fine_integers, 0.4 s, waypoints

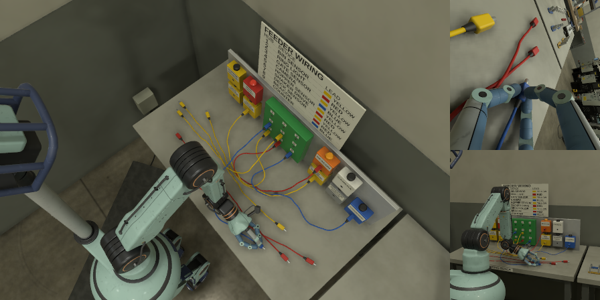R 277 -304 18, -9 -86 -50, -89 -16 43, 8, tips 0 -15 146, 6 4 142, -10 9 145. Base. Camera 96 -373 1343, 28 28 -92, 63 -78 -5
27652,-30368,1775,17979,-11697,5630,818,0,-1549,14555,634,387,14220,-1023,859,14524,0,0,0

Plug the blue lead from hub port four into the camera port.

27637,-30378,2215,17907,-11778,5601,0,0,138,13626,-895,-494,13122,1094,-653,12970,-18,38,-2
